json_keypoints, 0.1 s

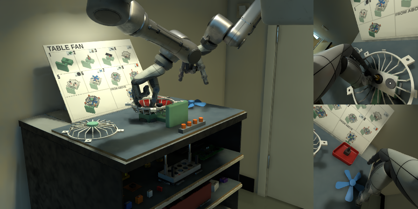R 663 -261 112, 0 0 -100, 99 13 0, 73, tips 9 -10 133, 16 112 134, 7 47 80, -11 44 71. L 625 8 64, 0 -1 -100, -58 -82 1, 13, tips 15 -30 133, 17 -70 135, 7 -48 69, -11 -45 61. Camera -245 675 346, 75 -62 -25, -64 -77 -2
{"right": {"points": [662.7, -261.2, 232.3, 616.6, -266.7, 112.2, 708.9, -254.9, 112.3], "thumb": [8.8, -9.9, 133.1], "index": [15.9, 111.6, 134.3], "middle": [6.8, 47.2, 80.2], "ring": [-10.7, 43.6, 71.3]}, "left": {"points": [624.8, 9.3, 184.3, 615.8, -5.9, 64.5, 634.8, 21.1, 64.2], "thumb": [15.2, -29.7, 133.4], "index": [17.0, -69.6, 135.0], "middle": [7.5, -48.2, 69.2], "ring": [-10.7, -45.0, 61.1]}}

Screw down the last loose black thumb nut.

{"right": {"points": [662.6, -260.9, 232.5, 616.2, -266.3, 112.4, 709.2, -254.7, 112.5], "thumb": [9.1, -10.4, 132.5], "index": [15.9, 111.7, 134.3], "middle": [7.0, 46.8, 79.8], "ring": [-10.6, 43.6, 71.2]}, "left": {"points": [622.1, 7.2, 182.2, 616.9, -7.3, 62.1, 628.4, 23.2, 62.3], "thumb": [15.3, -30.0, 133.3], "index": [16.0, -70.6, 135.0], "middle": [7.5, -48.2, 71.2], "ring": [-10.7, -44.0, 64.0]}}
